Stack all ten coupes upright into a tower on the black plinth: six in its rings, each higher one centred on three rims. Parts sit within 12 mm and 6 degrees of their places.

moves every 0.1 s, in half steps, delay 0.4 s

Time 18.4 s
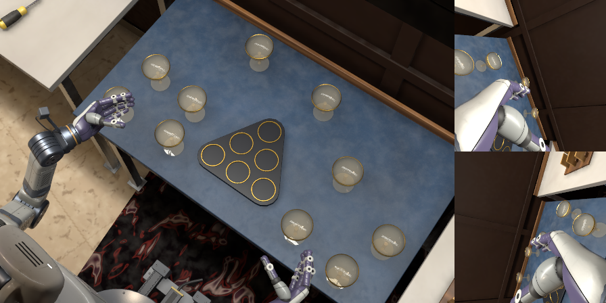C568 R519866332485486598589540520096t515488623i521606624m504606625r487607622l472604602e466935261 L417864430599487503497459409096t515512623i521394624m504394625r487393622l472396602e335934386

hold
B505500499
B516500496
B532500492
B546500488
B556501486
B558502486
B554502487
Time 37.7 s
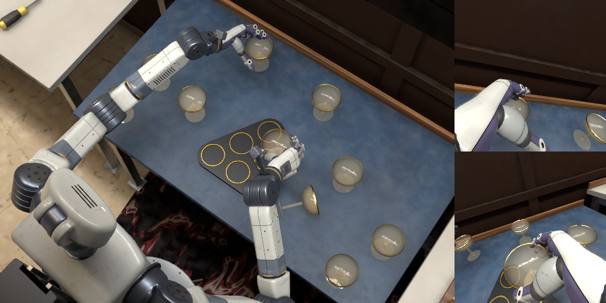C568 R516909427476568570595500532079t514501625i521597625m504592625r488589622l472591609e511919313 L503907503573563473465500406096t515513623i521396625m504394625r487393622l472396602e394899446

R499530540 L493518522
R501520519501500502500 L499510513500498500500
R503510505 L501504504
R503504500
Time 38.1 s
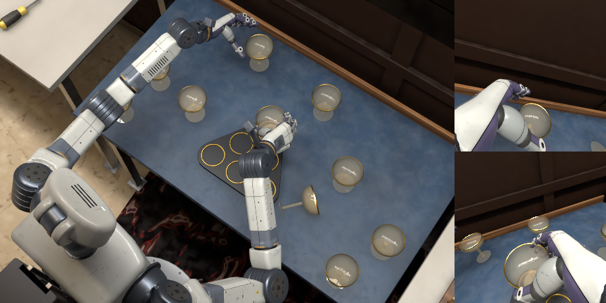C568 R513915446475568569594500534079t514501625i521597625m504592625r488589622l472591609e506919328 L497911514575561475468500405096t515513623i521396625m504394625r487393622l472396602e393898447

hold
hold
hold
R500504500
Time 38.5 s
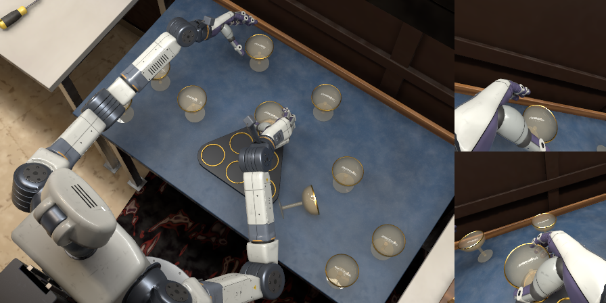C568 R513918448474567570594500534079t514501625i521597625m504592625r488589622l472591609e505920329 L497913515576560475469500405096t515513623i521396625m504394625r487393622l472396602e394897447

R500508500498500501500
R500510500498500504500t501511501i500488502
R500510500
R500512500
R500512500498500501500
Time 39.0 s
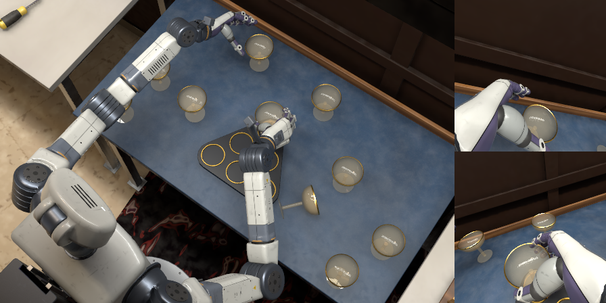C568 R513919448474567570594500534079t514501625i521597625m504592625r488589622l472591609e504920329 L497913515576561475469500405096t515513623i521396625m504394625r487393622l472396602e394897447

R502512499
R500508500
R500508500
R500504500
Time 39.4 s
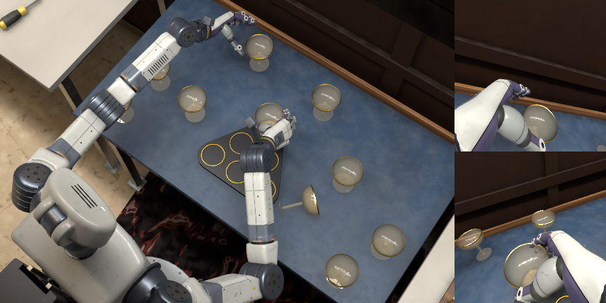C568 R513921448473567569594502534079t514500625i521597625m504592626r488589622l472591609e504921329 L497913515576561475469500405096t515513623i521396625m504394625r487393622l472396602e394897447

hold
R500502500
hold
hold
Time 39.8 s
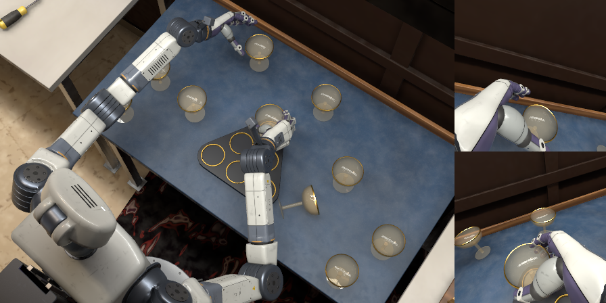C568 R513923448473568569594503534079t515500625i522597625m504592626r488589622l472591609e504921329 L497913515576561475469500405096t515513623i521396625m504394625r487393622l472396602e394897447

Rt501507501i499493501m500499500
Rt500501500i500499500m500499500
Rt500498500i500502500m500502500r500502500l500502499
Rt500497500i500503500m500504500r500504500l500504499
Rt500493500i500503501m500511500r500512500l500509496
Rt500490498i499504500m500512500r500515500l500510495
Ri499505499l500509495
Rt500496499i499504498r500506500
hold
